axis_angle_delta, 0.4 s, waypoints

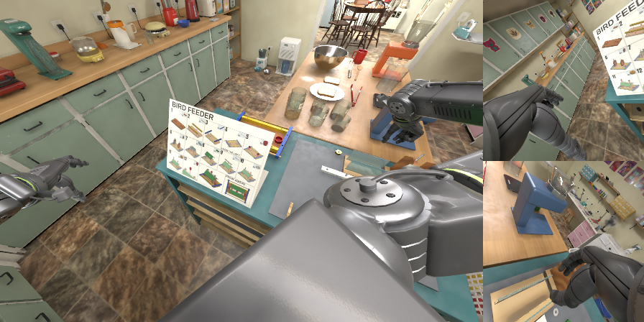R 144 -721 192, 0 0 -100, -48 -88 0, 34, tips 13 16 104, 20 62 105, 5 63 105, -8 34 56, -18 33 51. L 532 171 237, 25 -6 -97, -93 25 -26, 81, tips 13 10 103, 18 -89 104, 3 -90 105, -11 -90 102, -24 -88 86. Base. Head -35 52. Camera 113 -44 600, 50 -35 -79, -57 -82 0

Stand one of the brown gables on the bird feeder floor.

right position: -8.0 -4.2 0.6; rotation: 0.00 0.00 -1.00 25.4; gripper: 3.4; thumb: 0.0 0.0 0.0; index: 0.0 0.0 0.0; middle: 0.1 0.0 -0.1; ring: 0.0 0.0 0.0; little: 0.0 0.0 0.0
left position: 0.0 0.0 0.0; rotation: -0.02 1.00 -0.07 0.1
base: 0.0 0.0 0.0
